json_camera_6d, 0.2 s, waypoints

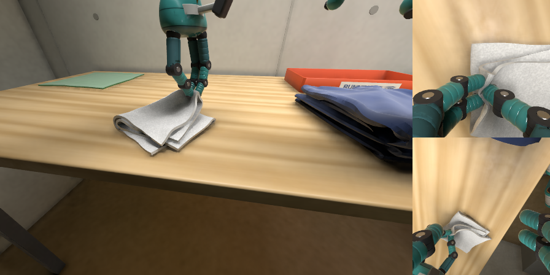R 170 -141 154, -36 70 62, 13 69 -71, 80, tips 0 -49 146, 12 48 146, -12 48 146. L -28 -98 307, 8 88 48, -57 43 -70, 0, tips 0 10 146, 12 -4 147, -12 -4 147. Base. Head -20 32. Camera 149, 0 -85 -53
{"right": {"position": [0.170, -0.141, 0.154], "rotation": [0.925, 0.171, 0.340, 0.133, 0.691, -0.710], "gripper": 0.080, "thumb": [0.000, -0.049, 0.146], "index": [0.012, 0.048, 0.146], "middle": [-0.012, 0.048, 0.146]}, "left": {"position": [-0.028, -0.098, 0.307], "rotation": [0.818, 0.219, -0.531, -0.570, 0.431, -0.700], "gripper": 0.000, "thumb": [0.000, 0.010, 0.146], "index": [0.012, -0.004, 0.147], "middle": [-0.012, -0.004, 0.147]}, "base": [0.000, 0.000, 0.000], "head": [-0.348, 0.559]}

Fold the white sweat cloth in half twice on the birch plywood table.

{"right": {"position": [0.170, -0.141, 0.154], "rotation": [0.925, 0.171, 0.340, 0.133, 0.691, -0.710], "gripper": 0.080, "thumb": [0.000, -0.049, 0.146], "index": [0.012, 0.048, 0.146], "middle": [-0.012, 0.048, 0.146]}, "left": {"position": [-0.041, -0.127, 0.298], "rotation": [0.818, 0.112, -0.564, -0.548, 0.447, -0.707], "gripper": 0.000, "thumb": [0.000, -0.022, 0.125], "index": [0.012, 0.023, 0.131], "middle": [-0.012, 0.019, 0.132]}, "base": [0.000, 0.000, 0.000], "head": [-0.349, 0.559]}
